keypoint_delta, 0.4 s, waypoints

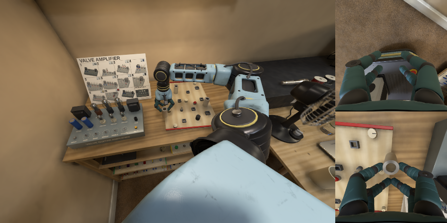R -23 473 430, 0 100 1, -98 0 -18, 27, tips 18 -22 131, 19 21 131, -19 6 126, -19 -7 127. L -220 980 -308, 7 100 -7, -60 9 79, 40, tips 19 28 131, 19 -28 131, -19 -28 131, -19 27 131. Base. Head -47 50. Camera 1399, 0 77 64, 100 0 0

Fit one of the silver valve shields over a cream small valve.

R494501501487499497515500502t500513496i500478492m500495497r500504498 L496502501505500495499500502t500500500i500500500m500499500r500501500 B530514500 E501500
